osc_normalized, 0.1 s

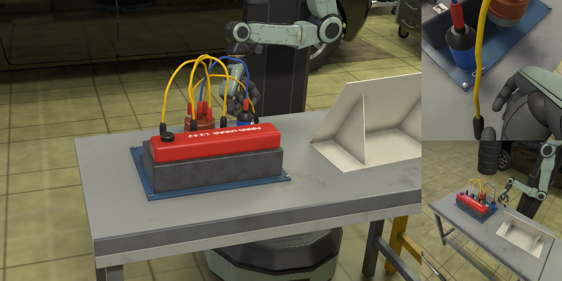R 213 -188 51, 8 54 -84, 36 -80 -48, 17, tips 23 31 129, 23 81 130, 8 52 89, -13 48 80. Base. Camera 1908 -668 843, -87 18 -46, 19 98 2

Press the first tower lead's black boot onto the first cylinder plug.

[0.022, 0.030, -0.038, 0.015, 0.002, 0.012, 0.71, 0.000, 0.000, 0.000, 0.000, 0.000, 0.000, 0.000, 0.000, 0.000, 0.000, 0.000, 0.000, 0.000, 0.000, 0.000]
